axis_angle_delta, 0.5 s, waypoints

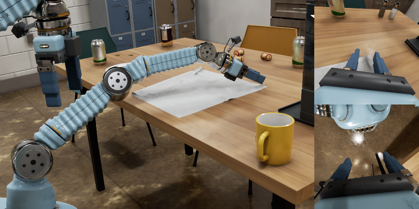R 313 14 207, 0 0 -100, 0 100 0, 94. L 724 658 35, 82 29 -49, 33 -94 0, 42. Camera 680 -666 439, -23 91 -35, 97 21 -8

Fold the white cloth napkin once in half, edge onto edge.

right position: 0.0 0.0 0.0; rotation: 0.73 -0.68 0.00 0.1
left position: -7.5 -2.7 5.1; rotation: 0.41 0.87 -0.26 23.7; gripper: 6.4
